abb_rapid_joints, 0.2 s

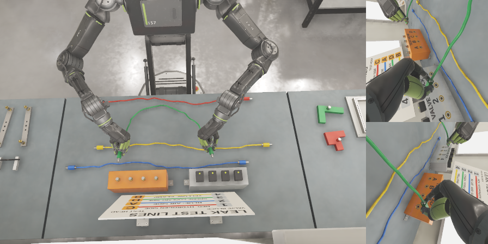R joints 47 40 -43 92 59 -53 -64, 623 -196 105, 68 -17 -71, 16 98 -8, 3, tips 15 35 124, 16 60 126, 6 45 63, -10 43 56, -22 42 51. L joints 58 44 -60 93 60 -45 -53, 623 177 107, 68 17 -71, -17 98 8, 4, tips 16 -33 124, 16 -59 126, 7 -46 63, -10 -43 56, -22 -42 51. Torso joints 450. Base. Camera 937 59 1140, -39 1 -92, 4 100 -1
T_ROB_R: MoveAbsJ [47.0,40.0,-42.7,92.1,58.8,-52.9,-63.9], vmax, fine, tool0;
T_ROB_R: g_MoveTo 3.1;
T_ROB_R: Set_thumb [15.3,34.6,124.3];
T_ROB_R: Set_index [15.5,60.1,125.6];
T_ROB_R: Set_middle [6.5,45.3,62.6];
T_ROB_R: Set_ring [-10.4,43.1,55.5];
T_ROB_R: Set_little [-22.0,41.9,50.7];
T_ROB_L: MoveAbsJ [57.8,43.9,-60.3,92.6,60.4,-44.7,-53.4], vmax, fine, tool0;
T_ROB_L: g_MoveTo 3.9;
T_ROB_L: Set_thumb [16.3,-33.2,123.8];
T_ROB_L: Set_index [16.1,-58.7,125.5];
T_ROB_L: Set_middle [6.5,-45.5,62.5];
T_ROB_L: Set_ring [-10.3,-42.8,55.6];
T_ROB_L: Set_little [-22.0,-41.6,50.8];
Set_torso [450.3];
Set_base [0.0,0.0,0.0];

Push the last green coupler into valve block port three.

T_ROB_R: MoveAbsJ [49.5,38.7,-43.3,85.8,68.9,-52.7,-77.1], vmax, fine, tool0;
T_ROB_R: g_MoveTo 0.0;
T_ROB_R: Set_thumb [18.4,63.1,111.4];
T_ROB_R: Set_index [21.0,32.3,112.8];
T_ROB_R: Set_middle [6.4,45.3,62.6];
T_ROB_R: Set_ring [-10.6,42.9,55.4];
T_ROB_R: Set_little [-21.4,41.3,51.5];
T_ROB_L: MoveAbsJ [59.7,42.5,-60.9,85.2,75.7,-42.9,-72.7], vmax, fine, tool0;
T_ROB_L: g_MoveTo 0.0;
T_ROB_L: Set_thumb [18.7,-60.1,112.0];
T_ROB_L: Set_index [20.6,-32.6,113.4];
T_ROB_L: Set_middle [6.5,-45.3,61.9];
T_ROB_L: Set_ring [-10.5,-42.4,55.7];
T_ROB_L: Set_little [-21.5,-41.5,51.0];
